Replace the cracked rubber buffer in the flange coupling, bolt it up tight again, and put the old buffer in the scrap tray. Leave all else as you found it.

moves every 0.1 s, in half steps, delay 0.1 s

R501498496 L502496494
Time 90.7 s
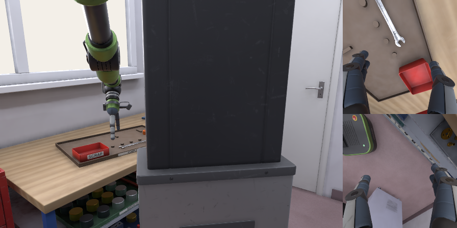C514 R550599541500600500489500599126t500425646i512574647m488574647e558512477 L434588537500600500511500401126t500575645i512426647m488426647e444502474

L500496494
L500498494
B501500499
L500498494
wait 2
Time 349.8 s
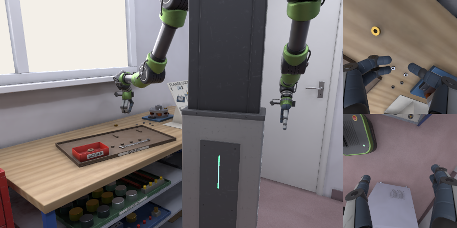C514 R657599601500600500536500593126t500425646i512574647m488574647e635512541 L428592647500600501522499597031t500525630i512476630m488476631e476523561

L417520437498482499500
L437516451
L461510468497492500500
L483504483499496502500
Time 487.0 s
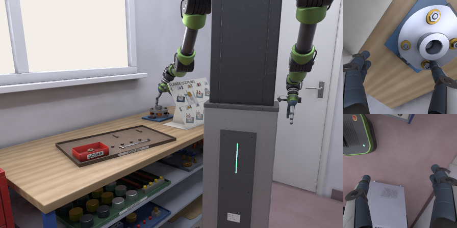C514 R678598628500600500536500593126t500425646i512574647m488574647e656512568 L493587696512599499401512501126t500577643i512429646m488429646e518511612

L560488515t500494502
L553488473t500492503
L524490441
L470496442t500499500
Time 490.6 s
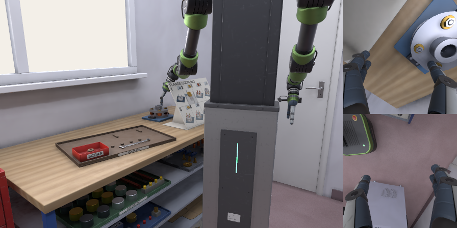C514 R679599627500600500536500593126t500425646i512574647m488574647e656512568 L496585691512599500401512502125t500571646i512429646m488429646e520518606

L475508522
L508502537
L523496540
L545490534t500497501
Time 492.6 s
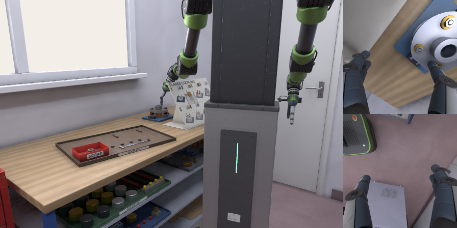C514 R679599627500600500536500593126t500425646i512574647m488574647e656512568 L496585691512599500401512502124t500570646i512429646m488429646e520518606

L475508522
L508504537
L523496540
L544490535
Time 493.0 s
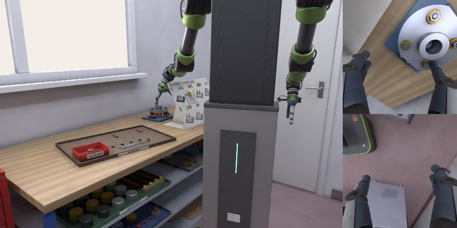C514 R678598628500600500536500593126t500425646i512574647m488574647e656512568 L493587696512599499401512502126t500577643i512429646m488429646e518511612

L562488516t500494502
L561484489t500493503
L545482470t500497501
L523482470t500500501
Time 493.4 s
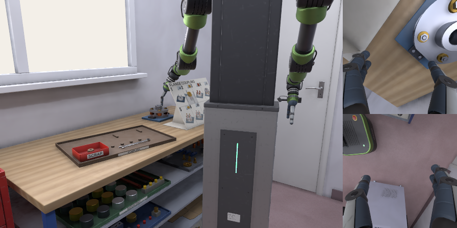C514 R679599628500600500536500593126t500425646i512574647m488574647e656512568 L502585697512599499401512502125t500571646i512429646m488429646e522513611

L512490479t500501499
hold
L502498497
hold
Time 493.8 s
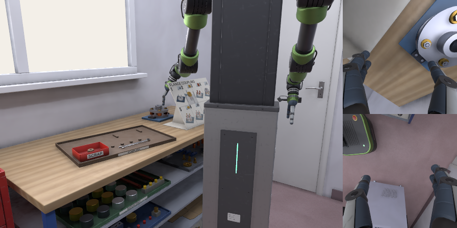C514 R679599627500600500536500593126t500425646i512574647m488574647e656512568 L504584695512599500401512502125t500571645i512429646m488429646e523515609

hold
hold
hold
hold
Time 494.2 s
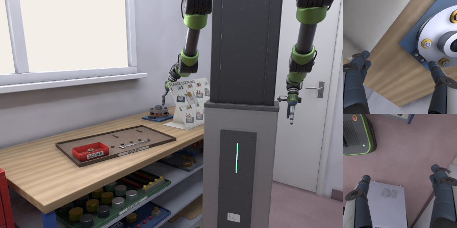C514 R679599628500600500536500593126t500425646i512574647m488574647e656512568 L504584695512599499401512502125t500572645i512429646m488429646e523515609

L497492498503498500500t500490500i500509500m500509500
L494488498503494500500t500487500i500513500m500513500
L486482500504488501500t500487500i500512500m500512500
L477480501504482501500t500488500i500512500m500512500
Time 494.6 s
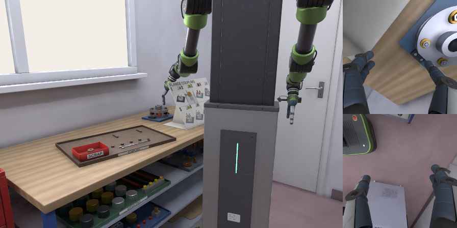C514 R679599628500600500536500593126t500425646i512574647m488574647e656512568 L503582695512599501401512499102t500560645i512441647m488441647e522515608

L469482503506476502500t500487500i500512500m500512500
L463484504506472502500t500487498i500512500m500512500
L462488503508470503500t500487493i500512495m500512495
L459488503508468503500t500486486i500512490m500512490
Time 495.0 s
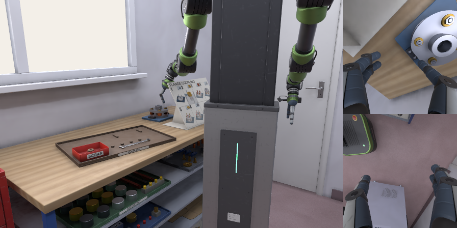C514 R679599628500600500536500593126t500425646i512574647m488574647e656512568 L496580697510599507402511483066t500541641i512458644m488458644e520514610

L460492501508468503500t500488487i500513485m500513485
L461494500508468503500t500489491i500511489m500511489
L462496495508468503500t500490496i500511493m500511493
L463496494508468503500t500491499i500510498m500510498
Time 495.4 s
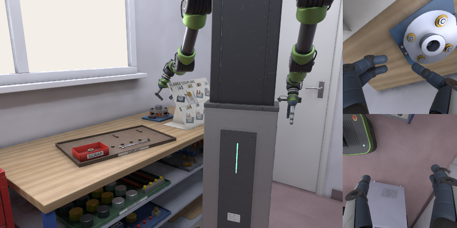C514 R679599628500600500536500593126t500425646i512574647m488574647e656512568 L490579697507599513406511467041t500529630i512471631m488471631e517513610

L463496494508468503500i500506499m500506499
L463498494509468501500t500495500i500505500m500505500
L463498494509468501500t500499500i500501500m500501500
L465500495508470503500t500494497i500504499m500504499
